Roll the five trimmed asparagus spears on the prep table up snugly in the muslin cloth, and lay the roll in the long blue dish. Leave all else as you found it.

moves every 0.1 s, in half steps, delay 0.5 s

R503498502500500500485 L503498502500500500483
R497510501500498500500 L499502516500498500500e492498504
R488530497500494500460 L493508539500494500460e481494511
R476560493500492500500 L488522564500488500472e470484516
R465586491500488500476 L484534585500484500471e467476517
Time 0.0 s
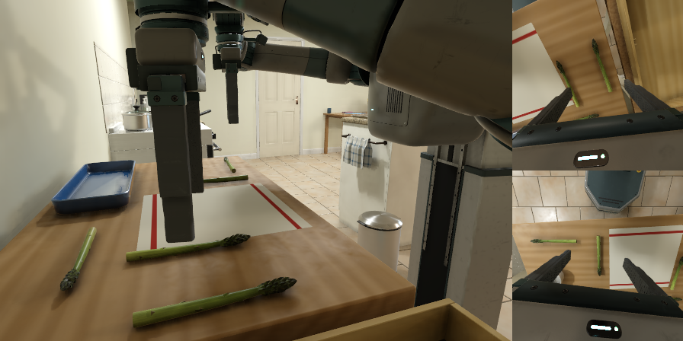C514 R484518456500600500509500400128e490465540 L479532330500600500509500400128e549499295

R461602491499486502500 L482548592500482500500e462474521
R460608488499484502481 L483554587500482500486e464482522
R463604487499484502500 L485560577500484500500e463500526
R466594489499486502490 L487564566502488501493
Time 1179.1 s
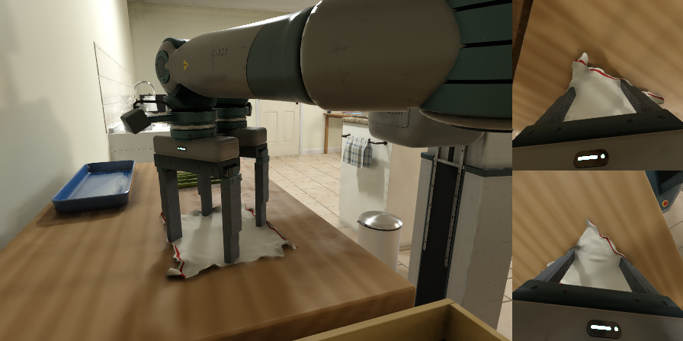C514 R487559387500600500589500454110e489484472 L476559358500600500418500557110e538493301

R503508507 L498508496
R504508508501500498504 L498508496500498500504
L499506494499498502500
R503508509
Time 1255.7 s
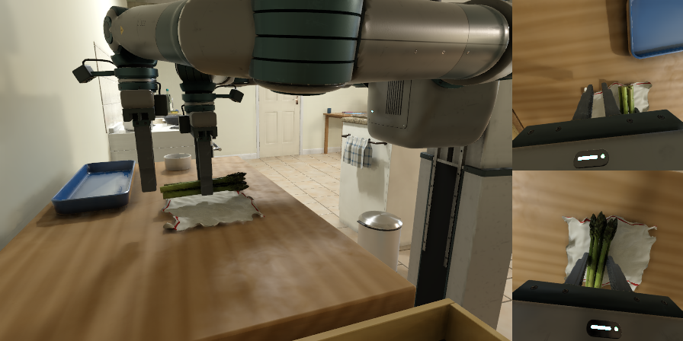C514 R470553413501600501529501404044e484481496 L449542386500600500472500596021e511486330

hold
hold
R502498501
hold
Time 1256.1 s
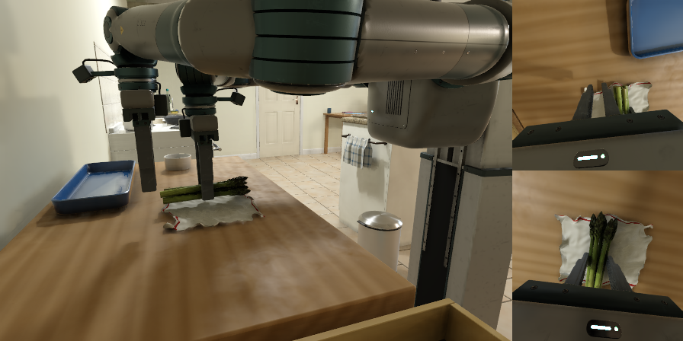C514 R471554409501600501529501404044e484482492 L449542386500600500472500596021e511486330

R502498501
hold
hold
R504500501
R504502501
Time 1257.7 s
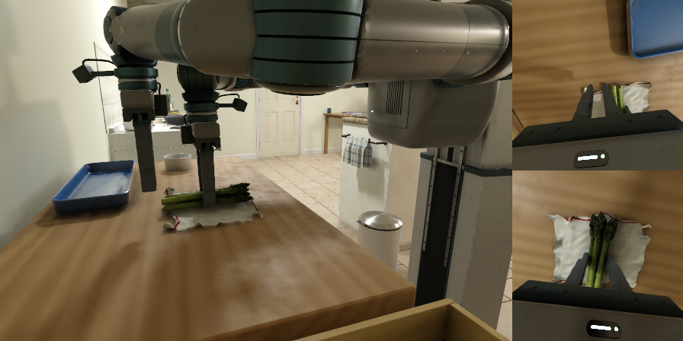C514 R472557407501600501529501404044e484484490 L449542386500600500472500596021e511486330

R502500501
R501500503
hold
hold
hold
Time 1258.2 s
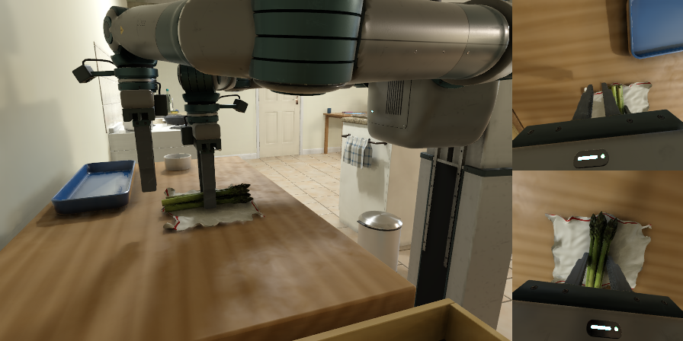C514 R472558407501600501529501404044e484484490 L449542386500600500472500596021e511486330

hold
R502498501500500500504
hold
hold
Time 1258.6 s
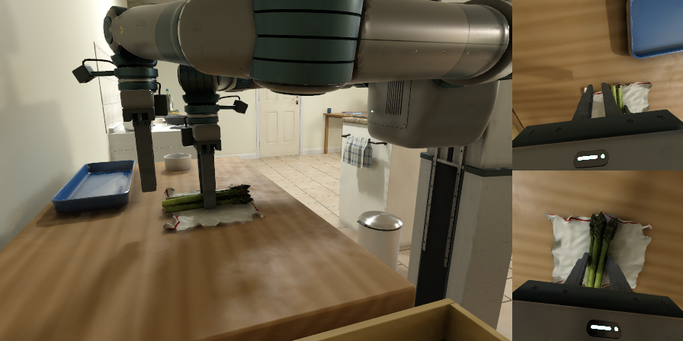C514 R472558407501600501529501404044e485484490 L449542386500600500472500596021e511486330

hold
R503498502499500502504
R503496502
R503494502
R503486502
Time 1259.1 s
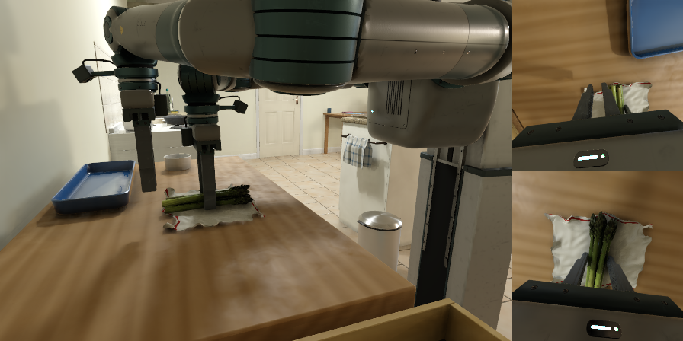C514 R472558407501600501529501404048e485484490 L449542386500600500472500596021e511486330

R503476502
R503464502
R503458502
R503454502
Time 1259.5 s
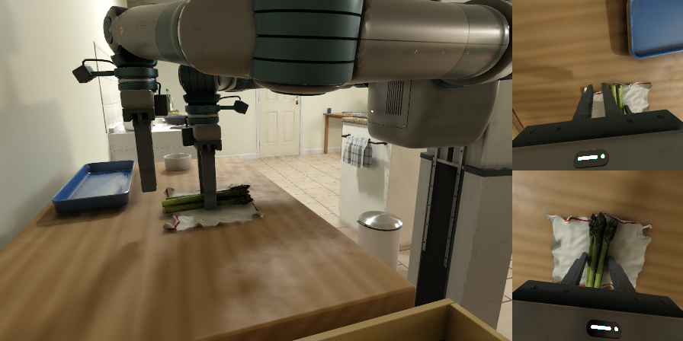C514 R472558407500600501529501404052e484484490 L449542386500600500472500596021e511486330

R503458502
R502470501
hold
hold
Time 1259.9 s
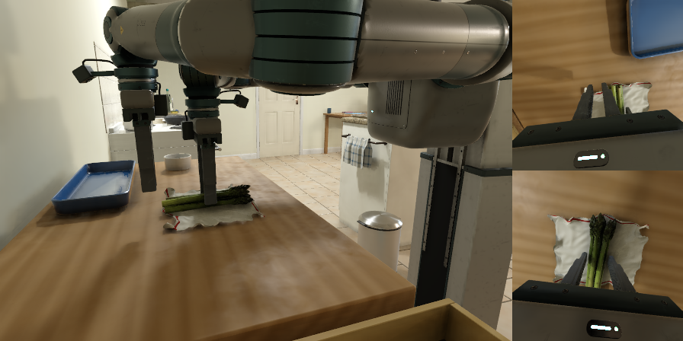C514 R472554407500600501529501404052e484483491 L449542386500600500472500596021e511486330

hold
hold
R506496516500500500497 L499498523
R509496530500500500493 L496500543
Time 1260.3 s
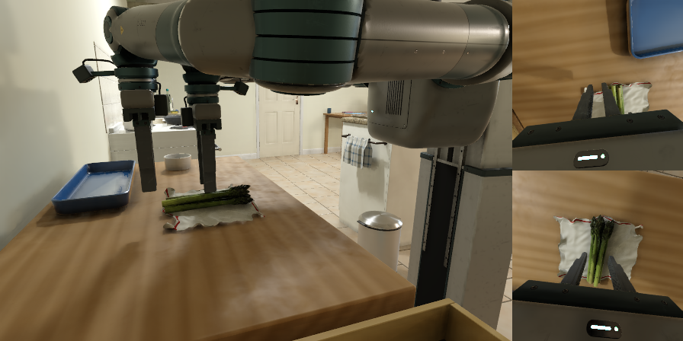C514 R472548407500600501529501404052e484479491 L449542386500600500472500596021e511486330

R511496541 L494502559e476498544
R509498544498500499496 L495502562
R510498543 L499500559
R511498541500500500496 L501502556
R512498537 L502502554
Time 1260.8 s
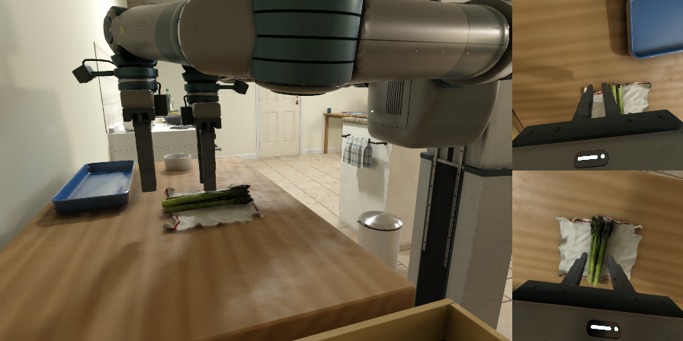C514 R473548407500600501529501404049e484478491 L448542387500600500472500596021e511486330

R511496538500500500496 L502504554
R510498536e500494529 L503504553
R507498536e501492532 L504504551
R508498534501500498500e501496527 L506506549
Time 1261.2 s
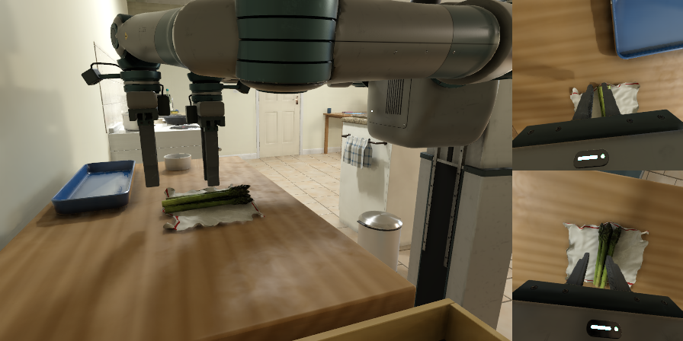C514 R474548414500600500529500404041e484478498 L447543396501600500472500596021e507486337

R508498534501500498495e500504529 L507508548e486500536
R507502533 L509512547e488502533
R506506531 L511512545e489506534
R506510531 L515516546
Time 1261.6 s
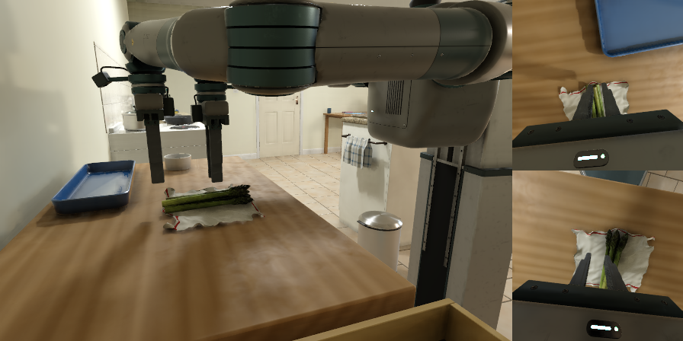C514 R475548420500600500529500404033e483478505 L447544405501600500472500596021e504487343

R506510528500500500496 L516516544
R506514528 L521520545
R504514527 L520522542
R503514524 L521522540
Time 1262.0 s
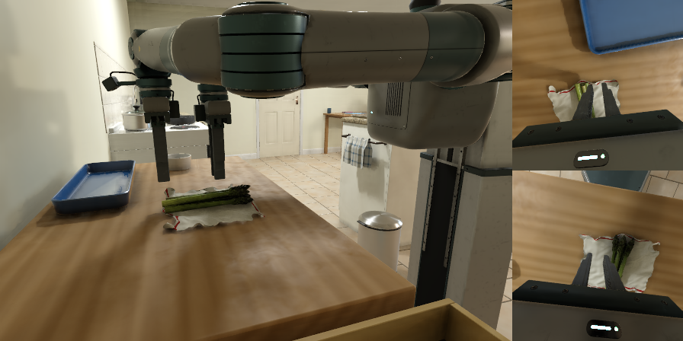C514 R476548426501600500529500404028e484477510 L448545413501600500472500596021e502487349

R503514524 L522520539
R503510517 L518512527
R503504509500500500503 L510506514
hold
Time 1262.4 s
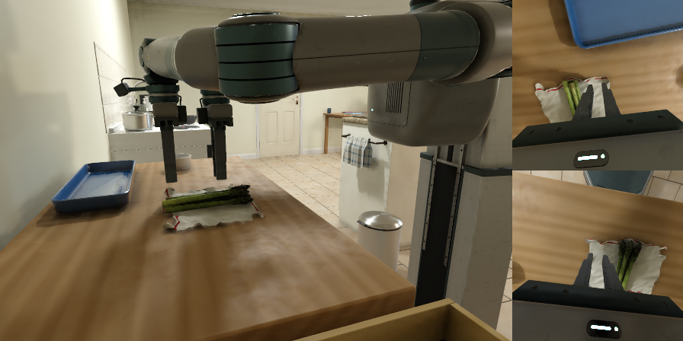C514 R477550431501600500529500404024e484478515 L450549421500600500472500596021e500489353

R503500499500500500494
hold
hold
hold
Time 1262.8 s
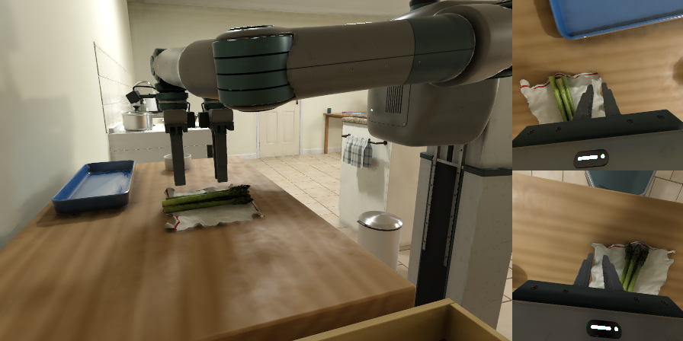C514 R477553434501600500529500404024e484480518 L453552427500600500472500596021e500492357

hold
hold
L503498499
R501498498
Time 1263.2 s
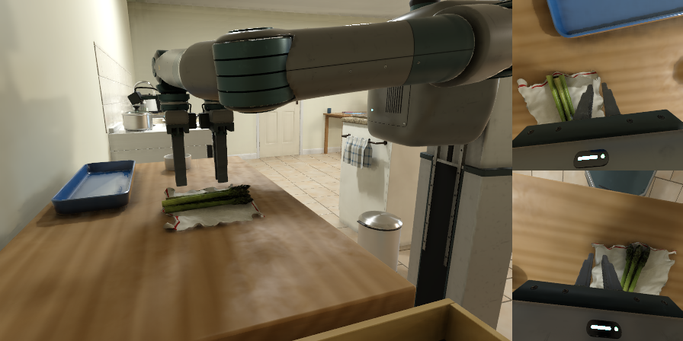C514 R477553435501600500529500404021e484480519 L453553428500600500472500596021e499492357

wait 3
R502504501 L502504501
R501510503 L501510503
R501514503 L501514503
R499516504 L499516502
R499516504 L499516502
R499514504 L499516502
R501510503
hold
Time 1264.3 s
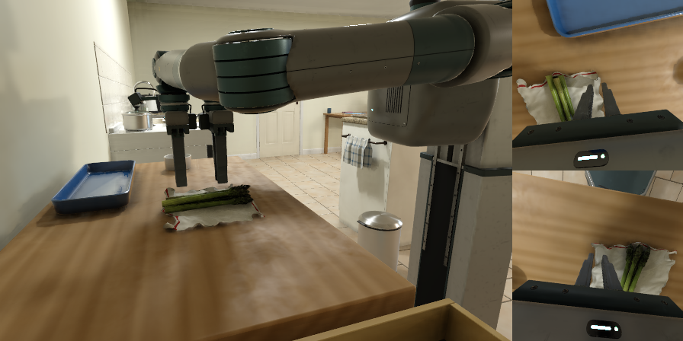C514 R477554435501600500529500404021e484480519 L453553428501600500472500596021e500493357

L502500501
hold
hold
R503500499 L503502499
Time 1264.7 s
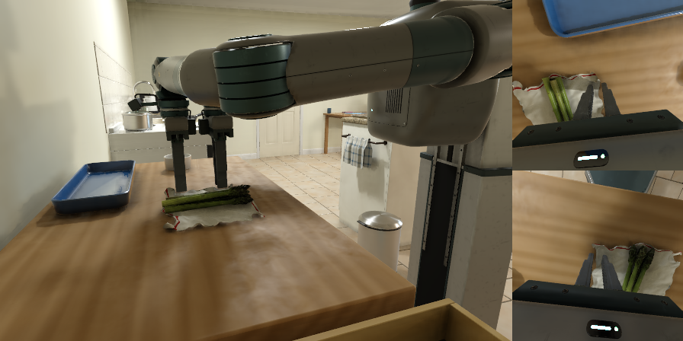C514 R476557435501600500529500404021e484482519 L453556428501600500472500596021e500494358

R503506499 L503508499
R503510499 L503510499
R502510501 L503510499
R502508501 L503508499
R502506501 L503506499
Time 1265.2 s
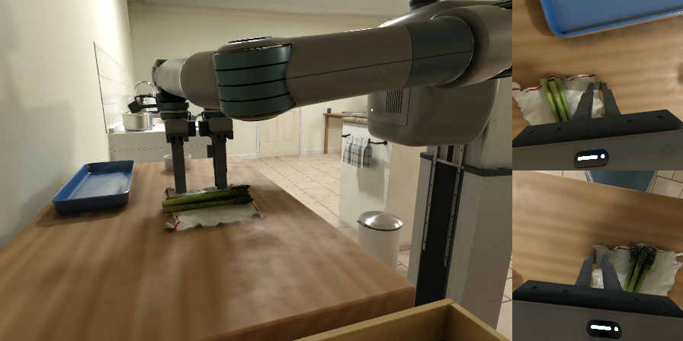C514 R476557435501600500529500404021e484483519 L452557428500600500472500596021e500495358

hold
hold
R503506499502500501496 L503506499500500500496
R503504499 L502504497
